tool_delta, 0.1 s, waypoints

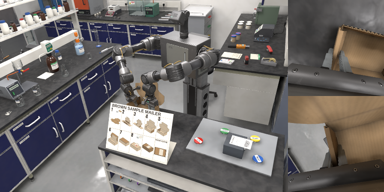R -169 1080 1575, 21 94 28, 68 6 -73, 12. L -38 1055 1414, 2 100 -3, -68 3 73, 18. Base. Camera 1995, -5 54 84, 100 9 0

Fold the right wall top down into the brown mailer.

R499498503503500502497 L501497500502500500496 B500500499
